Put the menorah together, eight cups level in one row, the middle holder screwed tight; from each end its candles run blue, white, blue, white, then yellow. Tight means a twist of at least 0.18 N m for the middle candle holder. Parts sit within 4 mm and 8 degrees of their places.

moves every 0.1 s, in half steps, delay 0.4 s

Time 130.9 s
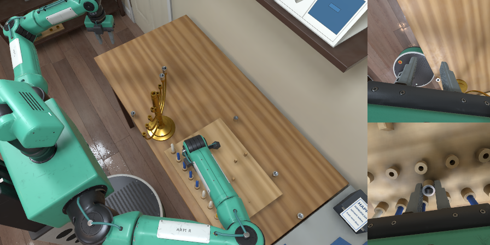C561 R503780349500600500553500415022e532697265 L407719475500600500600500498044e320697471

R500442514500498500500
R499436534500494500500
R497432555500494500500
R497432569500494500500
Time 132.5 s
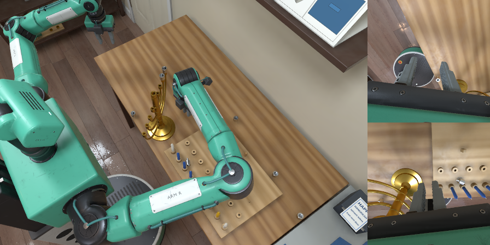C561 R493734396500600500565500424013e525675308 L407719475500600500600500498044e320697471

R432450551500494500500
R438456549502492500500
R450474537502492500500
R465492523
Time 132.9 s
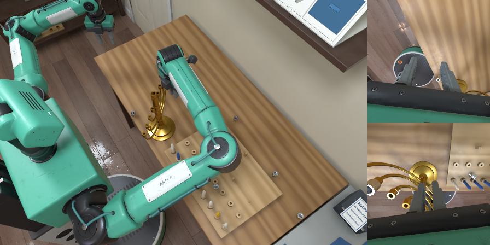C561 R479722409500600499569499428013e516668323 L407719475500600500600500498044e320697471

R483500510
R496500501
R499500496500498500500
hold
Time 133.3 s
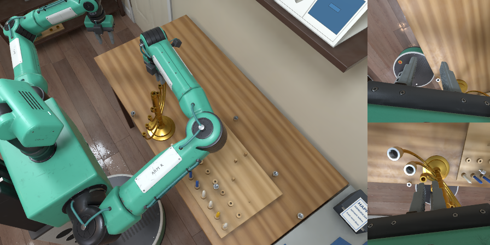C561 R468716418500600500572499431013e508665334 L407719475500600500600500498044e320697471

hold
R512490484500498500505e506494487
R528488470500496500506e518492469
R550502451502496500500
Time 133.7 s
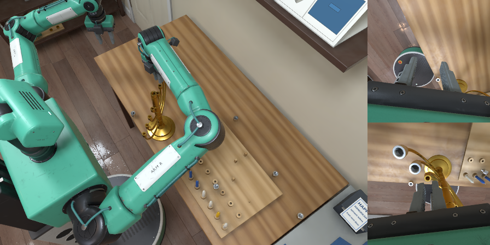C561 R468716419500600500573500432013e508666335 L407719475500600500600500498044e320697471

R566522439502494500509
R572534434500494502500
R572538436498494500512
R570538434500494500500
